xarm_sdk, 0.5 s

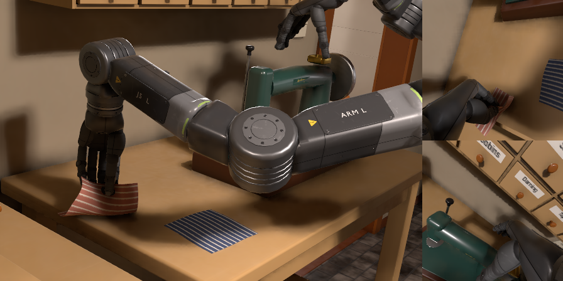R 473 1 272, 0 0 -100, 100 0 0, 96, tips 15 -12 123, 21 106 124, 4 106 125, -13 107 122, -28 104 102. L 527 503 47, -35 32 -88, -66 57 48, 0, tips 15 -43 124, 22 -51 126, 4 -48 126, -12 -47 122, -28 -49 109. Camera -183 1167 445, 58 -76 -29, -78 -62 10
right.set_servo_cartesian([472.7, 1.2, 272.2, -179.8, 0.1, 90.1])
right.set_gripper_position(850)
right.move_thumb(14.9, -12.0, 123.1)
right.move_index(21.1, 105.6, 124.2)
right.move_middle(3.9, 106.3, 125.3)
right.move_ring(-12.6, 106.7, 121.6)
right.move_little(-28.2, 104.3, 102.2)
left.set_servo_cartesian([527.3, 502.7, 47.0, 151.4, 0.6, -131.1])
left.set_gripper_position(0)
left.move_thumb(14.9, -42.5, 123.7)
left.move_index(22.1, -50.9, 125.8)
left.move_middle(3.9, -48.3, 125.9)
left.move_ring(-12.2, -47.2, 121.7)
left.move_little(-27.8, -49.1, 109.3)

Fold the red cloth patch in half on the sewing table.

right.set_servo_cartesian([472.7, 1.1, 272.2, -179.9, 0.1, 90.0])
left.set_servo_cartesian([538.1, 489.7, 78.2, 167.2, -0.2, -126.0])
left.move_thumb(17.1, -60.0, 116.2)
left.move_index(20.1, -39.8, 121.1)
left.move_middle(4.7, -41.6, 122.2)
left.move_ring(-12.2, -47.9, 121.7)
left.move_little(-27.7, -49.3, 109.3)
